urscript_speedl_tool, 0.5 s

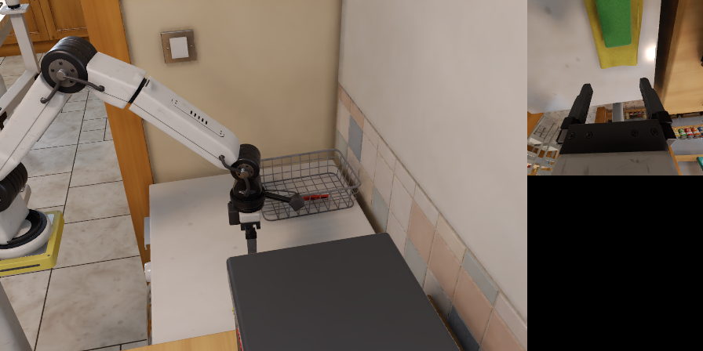R -50 703 789, 0 100 0, 11 0 -99, 68. Camera 864, -2 57 82, 100 3 0

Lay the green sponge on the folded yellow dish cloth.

halt
